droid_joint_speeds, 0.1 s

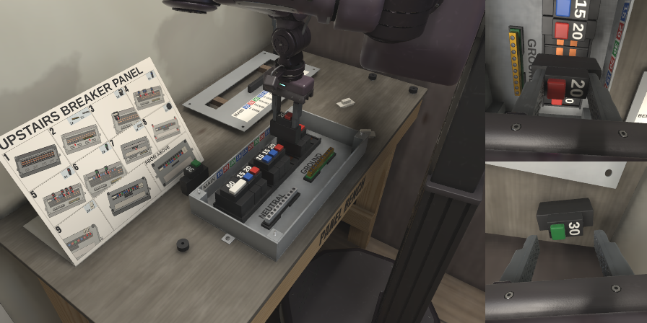R joints 81 56 -106 58 -66 -3 -2, 524 -535 925, 3 -18 -98, 99 10 1, 59. L joints 93 16 -116 123 -67 -10 93, 292 36 965, 0 0 -100, 98 -18 0, 43. Torso joints 852. Base. Camera -2 859 1572, 34 -68 -65, -90 -44 -1

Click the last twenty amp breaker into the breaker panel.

[0.01, 0.01, -0.01, 0.00, 0.01, 0.01, 0.00, 0.46, -0.40, -0.05, -0.12, -0.32, 0.10, -0.32, -0.26, 0.69, -0.002, 0.000, 0.000, 0.00]
